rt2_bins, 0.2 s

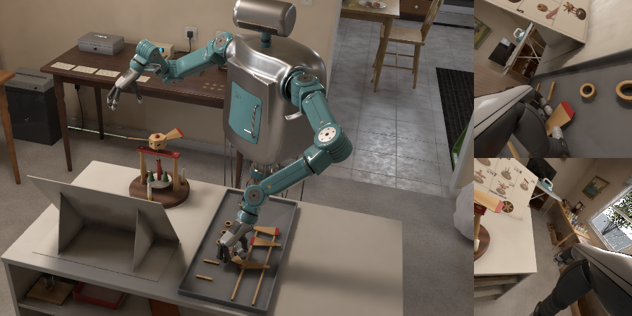R 484 -295 230, 0 0 -100, 100 0 0, 96, tips 15 -12 123, 21 106 124, 4 106 125. L 467 461 10, -9 16 -98, -99 -8 8, 16, tips 17 -25 106, 17 -67 107, 6 -44 71. Base. Camera 1205 1465 1157, -50 -69 -53, -83 56 6

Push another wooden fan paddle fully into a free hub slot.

0 128 128 128 128 128 128 0 128 128 128 128 128 128 128 128 128 128 128 128 128 128 128 224 128 128 128 128 128 128 128 128 127 128 128 128
